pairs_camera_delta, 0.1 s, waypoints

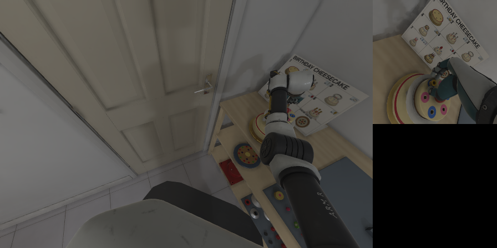R 492 -99 708, 1 61 80, 79 -49 37, 28, tips 15 25 124, 24 67 125, 6 68 125, -10 40 61, -22 40 55. Base. Camera 695, 0 -59 -80

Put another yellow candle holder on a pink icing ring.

position x=+0 y=+1 z=+0 rotation rx=+0.0 ry=+0.3 rz=-0.2 grip=-1 thumb thumb_x=+0 thumb_y=+1 thumb_z=+0 index index_x=+0 index_y=+0 index_z=+0 middle middle_x=+0 middle_y=+0 middle_z=+0 ring ring_x=+0 ring_y=+1 ring_z=+4 little little_x=+1 little_y=-1 little_z=+4 | base forward=+0 left=+0 turn_left=+0.0
